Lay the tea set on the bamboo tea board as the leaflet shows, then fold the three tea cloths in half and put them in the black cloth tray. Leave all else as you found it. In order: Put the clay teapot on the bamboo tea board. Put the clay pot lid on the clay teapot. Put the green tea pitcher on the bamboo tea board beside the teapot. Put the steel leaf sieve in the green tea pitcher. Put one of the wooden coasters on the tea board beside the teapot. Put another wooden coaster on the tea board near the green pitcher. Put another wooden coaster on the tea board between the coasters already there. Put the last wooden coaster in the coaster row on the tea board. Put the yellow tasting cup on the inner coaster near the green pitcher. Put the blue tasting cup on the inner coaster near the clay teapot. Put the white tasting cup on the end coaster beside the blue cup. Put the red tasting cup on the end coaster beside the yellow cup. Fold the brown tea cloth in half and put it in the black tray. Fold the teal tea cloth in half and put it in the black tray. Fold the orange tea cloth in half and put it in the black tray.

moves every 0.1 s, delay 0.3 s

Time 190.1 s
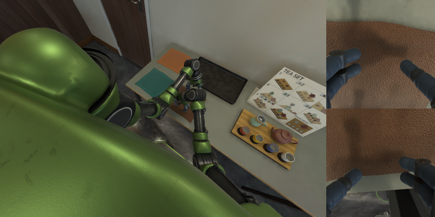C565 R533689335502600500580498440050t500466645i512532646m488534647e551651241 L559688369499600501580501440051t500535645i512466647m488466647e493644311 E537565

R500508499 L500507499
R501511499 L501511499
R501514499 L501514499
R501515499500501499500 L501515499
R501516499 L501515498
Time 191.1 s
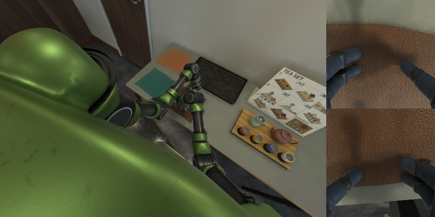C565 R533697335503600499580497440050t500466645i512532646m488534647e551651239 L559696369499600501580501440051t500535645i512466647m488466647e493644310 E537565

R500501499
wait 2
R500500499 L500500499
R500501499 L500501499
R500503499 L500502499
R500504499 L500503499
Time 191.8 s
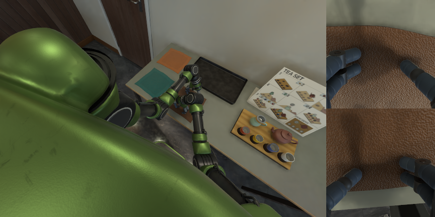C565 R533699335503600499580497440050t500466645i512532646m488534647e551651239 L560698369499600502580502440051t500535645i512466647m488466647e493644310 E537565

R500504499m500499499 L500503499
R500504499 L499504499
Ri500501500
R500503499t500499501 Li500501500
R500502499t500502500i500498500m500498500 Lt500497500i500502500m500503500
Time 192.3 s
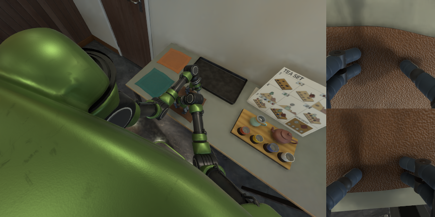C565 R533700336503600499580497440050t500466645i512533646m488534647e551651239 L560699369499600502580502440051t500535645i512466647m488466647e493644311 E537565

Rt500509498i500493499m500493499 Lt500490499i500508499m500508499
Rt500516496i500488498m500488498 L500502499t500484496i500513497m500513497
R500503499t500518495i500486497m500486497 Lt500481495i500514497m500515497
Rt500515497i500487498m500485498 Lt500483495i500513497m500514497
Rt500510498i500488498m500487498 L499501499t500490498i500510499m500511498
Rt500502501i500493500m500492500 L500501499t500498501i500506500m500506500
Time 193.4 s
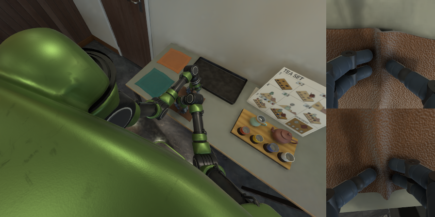C565 R534700336503600499580497440019t500485642i512519645m488522645e551651240 L560700369499600502580502440017t500516642i512481645m488482645e493644311 E537565

Rt500497501m500499501
Rt500494502i500503501m500500501 Lt500506502i500497501m500496501
R499502499t500492502i500505501m500502501 Lt500509502i500495501m500494501
Rt500491502i500506501m500503501 Li500494501m500493501
Rt500491501i500507501 Lt500510502i500493502m500492502
Rt500492501i500507501m500504501 Lt500510502i500492502m500492502
Rt500492501 L499502499t500511502i500492502m500492502
Rt500493501i500506501m500504501 Lt500511502i500491502m500492502
Rt500502500i500499500m500499500 Lt500500501i500499501m500499501
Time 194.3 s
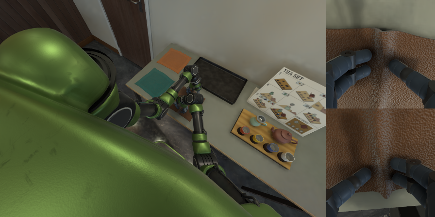C565 R534700336503600499580497440027t500478645i512522646m488523646e551651240 L560700369499600502580502440023t500520644i512480645m488479645e494644311 E537565

Rt500510498i500493499m500493499 Lt500492498i500506499m500506499
Rt500517495i500488497m500489497 Lt500485495i500511497m500511497
Rt500517494i500487496m500488496 Lt500483494i500513496m500513496
Rt500513495i500488496m500487496 Lt500487496
Rt500507498i500491498m500489498 Lt500492498i500509498m500509498
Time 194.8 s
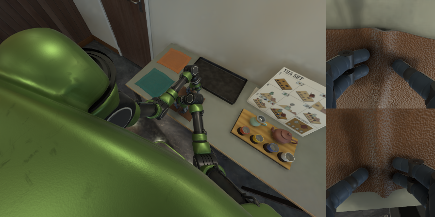C565 R533700336503600499580497440031t500476645i512524646m488523646e551651240 L560699369499600502580502440029t500524645i512477646m488477646e493644311 E537565

Rt500501501i500496500m500494500 Lt500497501m500505500
R499501499t500498502i500499501m500498501 L500501498t500501502i500502501m500502501
R499502499t500497503i500500502m500499501 L500502498t500503502i500500501m500501501
Rt500496503i500501502m500500501 Lt500504503i500499502m500500501
R499503499t500495502i500502501 Lt500505502
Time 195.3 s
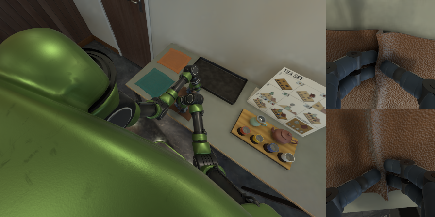C565 R534700336503600499580497440004t500492640i512512643m488514644e551651239 L559700369499600502580502440003t500508640i512488643m488487644e493644310 E537565

Rt500496502i500502501m500500501 Lt500505502i500498501m500499501
R499503499t500496502 Lt500505502i500498501
Rt500495502i500503501m500501501 Lt500505502i500497501m500498501
R499502499t500497502i500502501 Lt500503502i500498501
Rt500503499i500497499m500497499 Lt500496499i500503499m500503499
Rt500509496i500492497m500492497 Lt500490496i500508498m500508498
Rt500510495i500491497m500491497 Lt500489495i500509497m500510497
Rt500509496i500491497m500490497 L500502499i500509497
Lt500492496i500509497m500510497
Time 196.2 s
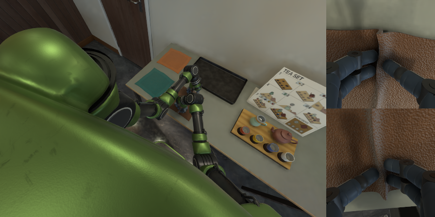C565 R533700336503600499580497440006t500490643i512512645m488514645e551651240 L560700369499600502580502440006t500511643i512488645m488487645e493644311 E537565

R500502499t500509496
Ri500491497 Lt500491496
R499503499
L500503498
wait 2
R499501499 L500501498
R499499499 L500500498
R499496499 L500497499
R499492499 L500493499
R499488499 L499488499
R499485498t500510496 L499483499i500508497m500508497
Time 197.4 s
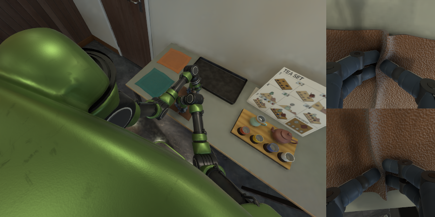C565 R534700336503600499580497440003t500491642i512510644m488512644e551651240 L560700369499600502580502440001t500508642i512491644m488489645e493644311 E537565

R499482498 L499481499
R500481498m500492498 L500480499
R501480499i500491497 L501479499
R502480499m500492497 L502479498
R503480498t500511495i500490497m500492497 L504480498
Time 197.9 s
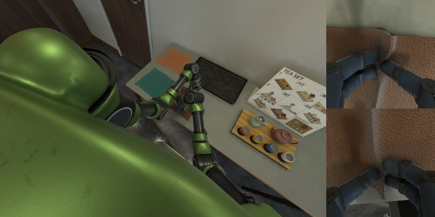C565 R533695335503600499580497440002t500491643i512510645m488511644e551651239 L559695369499600502580502440000t500508642i512491644m488490644e493644310 E537565

R504480497500501501500 L505480498499501499500
R505481497m500492497 L506481498
R506481497501501501500 L506481497499501499500
R506481497501500501500i500490496 L506482496
R506481497 L506481496499501499500
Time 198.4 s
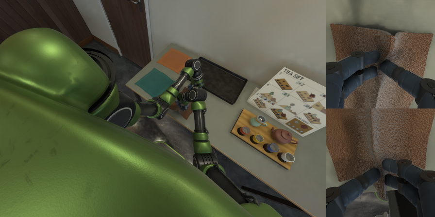C565 R534687335503600499580497440002t500491643i512510645m488510645e551651240 L560687369499600501580501440000t500508642i512492644m488490644e494644311 E537565

R507482497500501501500 L507482497
R509483497 L509483497
R511484496 L511484497
R513485496 L513485496
R514486496 L514486496
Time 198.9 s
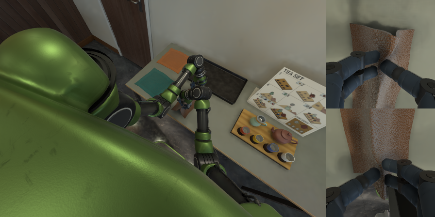C565 R536680334501600500579499439002t500491643i512510645m488510645e552650241 L563679368501600500579499439000t500508642i512492644m488490644e496642313 E537565

R514486497 L514486497
R515486497 L514486497
R515487497 L514486497
R515487496 L514487497
R514488496 L514487497
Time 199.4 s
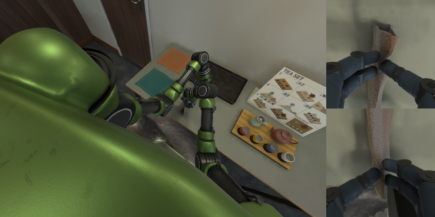C565 R542674333501600500579500438002t500491643i512510645m488510645e553650242 L568674367501600500579499439000t500508642i512492644m488490644e499640314 E537565

R511489497 L512489497
R509491498 L511490497
R506493499 L508492498
R504496499
L502497499
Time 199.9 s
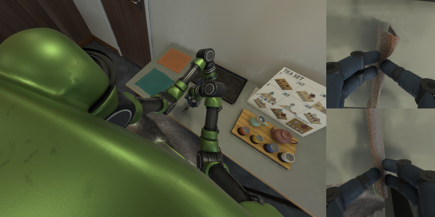C565 R548669332501600500579499438002t500491643i512510645m488510645e555649243 L574669366501600500579499439000t500508642i512492644m488490644e503637316 E537565

R501499498
R500499498
hold
hold
hold
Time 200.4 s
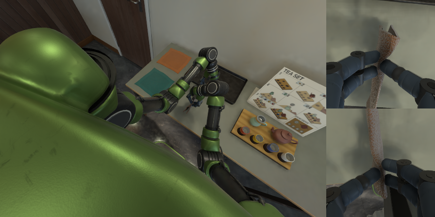C565 R550667332501600500579499438001t500491643i512510645m488510645e556649244 L576667366501600500579499439000t500508642i512492644m488490644e505636316 E537565

hold
hold
hold
hold
hold
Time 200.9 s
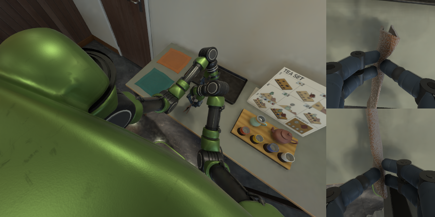C565 R550667332501600500579499438001t500491643i512510645m488510645e556649244 L576667366501600500579499439000t500508642i512492644m488490644e505636316 E537565

hold
hold
hold
hold
hold
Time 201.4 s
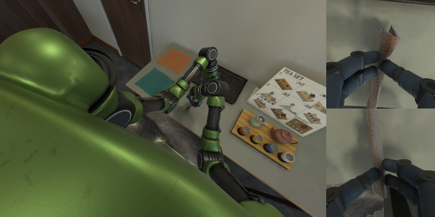C565 R550667332501600500579499438001t500491643i512510645m488510645e556649244 L576667366501600500579499439000t500508642i512492644m488490644e505636316 E537565

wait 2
R501498501 L501498501
R502497503501500500500 L502497503
R505496506502500499500 L505496507501500499500
R508495509 L508494510502500498500
R512492513503500498500 L512491514503500498500
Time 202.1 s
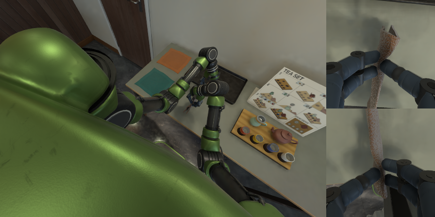C565 R550667333501600500579499438001t500491643i512510645m488510645e556649244 L576666366501600500579499439000t500508642i512492644m488490644e505636316 E537565

R514491515503500498500m500492497 L514490516503500498500
R513491516503500497500 L514490516503500498500
R511493514503500498500 L512492514503500498500
R507493511 L508493510503500498500
R505495507502500499500 L505495506
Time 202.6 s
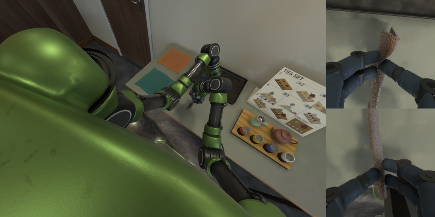C565 R554664338503600503579500438001t500491643i512510645m488510645e557647247 L580664371503600502579499439000t500508642i512492644m488490644e508633319 E537565

L503496503
hold
hold
hold
hold
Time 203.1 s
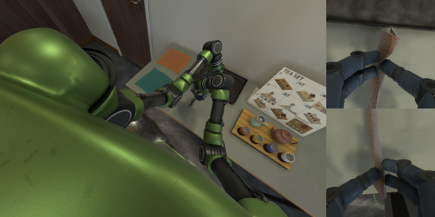C565 R557663342505600506579500438001t500491643i512510645m488510645e558646251 L583662375505600505579499439000t500508642i512492644m488490644e510629322 E537565

B501500500
B506499500
B515497500
B524495499
L502502501500500500500 B532494499
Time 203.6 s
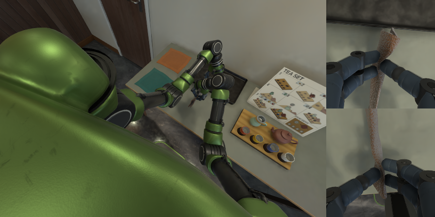C565 R557662342505600506579500438001t500491643i512510645m488510645e558646251 L583662375505600505579499439000t500508642i512492644m488490644e510629322 E537565

B539493499
B545492499
B549491499
B552491499
B554490499
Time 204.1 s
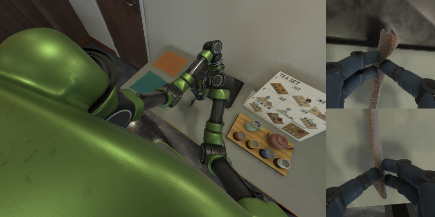C565 R557663342505600506579500438001t500491643i512510645m488510645e557645250 L584662376505600505579499439000t500508642i512492644m488490644e508629321 E537565

B554490499
B553490499
B551491499
B546492499
B540493499
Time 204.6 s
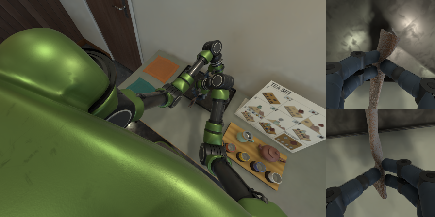C565 R557663342505600506579500438001t500491643i512510645m488510645e556646249 L583662375505600505579499439000t500508642i512492644m488490644e507629320 E537565

B533494500
B526495500
B518496500
B509498499
hold
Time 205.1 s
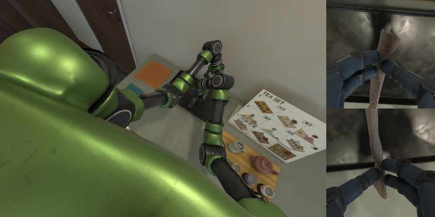C565 R556663341505600506579500438001t500491643i512510645m488510645e556646249 L583662375505600505579499439000t500508642i512492644m488490644e508630320 E537565

hold
L499498499
hold
hold
hold
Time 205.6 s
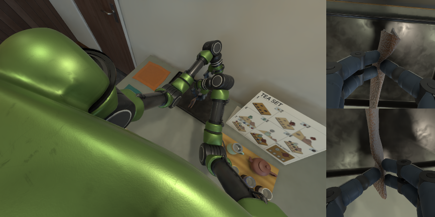C565 R557662342505600506579500438001t500491643i512510645m488510645e558646250 L583662375505600505579499439000t500508642i512492644m488490644e509630322 E537565

hold
hold
hold
hold
hold
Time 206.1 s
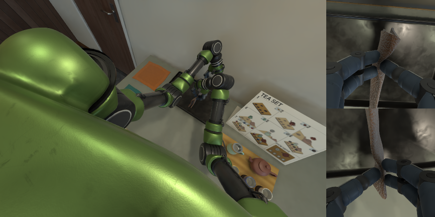C565 R557663342505600506579500438001t500491643i512510645m488510645e558646251 L583662375505600505579499439000t500508642i512492644m488490644e510629322 E537565

hold
hold
hold
hold
hold
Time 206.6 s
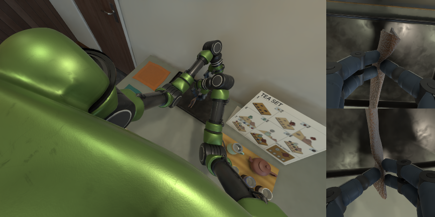C565 R557663342505600506579500438001t500491643i512510645m488510645e558646251 L583662375505600505579499439000t500508642i512492644m488490644e510629322 E537565

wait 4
R500500499 L499500499
R500502499 L499502499
R499505499 L499505499501500499500
R499508499501499499500 L499508499
R498512499 L499512499502500499500
R498514498501499498500 L499515499502499499500
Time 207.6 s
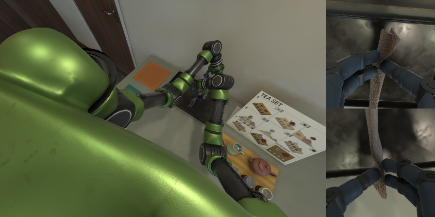C565 R557663342505600506579500438001t500491643i512510645m488510645e558646251 L583662375505600505579499439000t500508642i512492644m488490644e510629322 E537565

R499516498 L499517499
R500516497502499499500 L500517499502499499500
R502516496 L502515497
R504514494502500500500 L504514495502500500500
R507513492502500501500 L507513493502500501500
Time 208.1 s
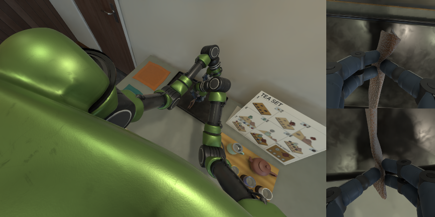C565 R557668342507600507579499439001t500491643i512510645m488510645e558647249 L583668375506600507580499440000t500508642i512492644m488490644e508632320 E537565

R509511491 L509512492502500502500
R511511490502500502500 L511511491502500502500
R511511490502500503500 L511510491502500502500
R511510490503500503500 L511510491502500503500m500508497
R511510490503500503500 L512510490503500503500
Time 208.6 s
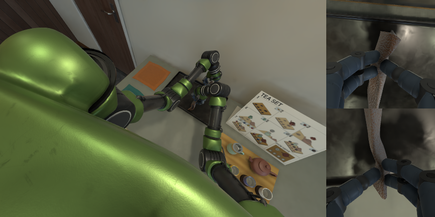C565 R559674340506599510580501439001t500491643i512510645m488510645e558649244 L585674373505599510580502440000t500508642i512492644m488490644e508633318 E537565

R511510490503500503500 L513509490503500503500
R511510490503500504500 L512509490503500504500
R511510489503500504500 L512509490503500504500
R512509489503500504500 L511509490504500504500
R512509489503500504500 L512508489504500503500
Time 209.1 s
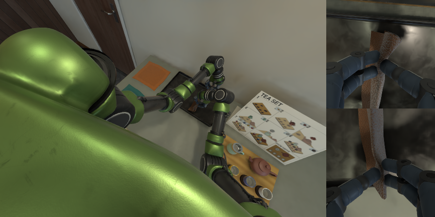C565 R564679336501599513579507440001t500491643i512510645m488510645e559651238 L590679370501599513580507440000t500507642i512491644m488490645e511632316 E537565

R512508489503500504500 L512507489504500504500
R512508489503500504500 L513507489503500504500t500491496
R513508489503500504500m500492497 L513507489503500504500
R513509489503500504500t500512495 L513508489503500504500
R513508490503500504500 L513507488503500504500
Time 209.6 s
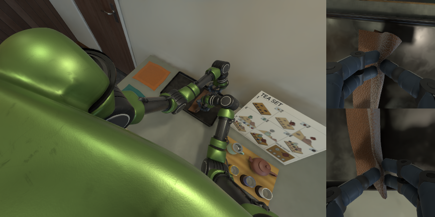C565 R569683332495598518579515440001t500491643i512510645m488509645e560653233 L595683366495598518579515440000t500507642i512491644m488490645e515631314 E537565

R513509489503500504500 L513508489503500504500
R512508489503500504500i500490496 L513508489503500503500t500491496
R513508489503500504500 L513508490504500503500
R513507490503500503500m500491497 L512507489503500503500
R512507489503500503500 L512507489503500503500
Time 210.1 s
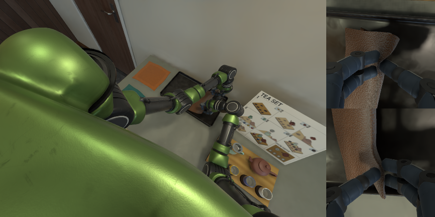C565 R574686329490597521578521441001t500492643i512510645m488509645e561654228 L600686362489597521578521441000t500507642i512491644m488490645e521627312 E537565

R512507489503500503500 L513506489503500503500
R512506488503500503500i500489496 L513506489503500503500
R512505488503500504500 L513505490503500503500
R511505489t500513494 L511504490502500503500
R509505491502500503500 L509503492502500503500
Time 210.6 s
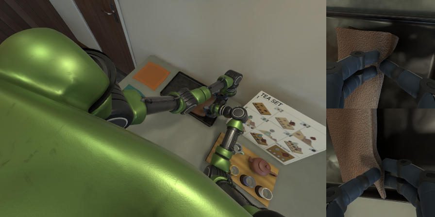C565 R580690324484595526576528442001t500491643i512510645m488509645e561655225 L606690358484595526577529442000t500507642i512491644m488490645e526623310 E537565

R506504493 L506502494
R503502495 L503501496
L501500498501500500500
hold
hold
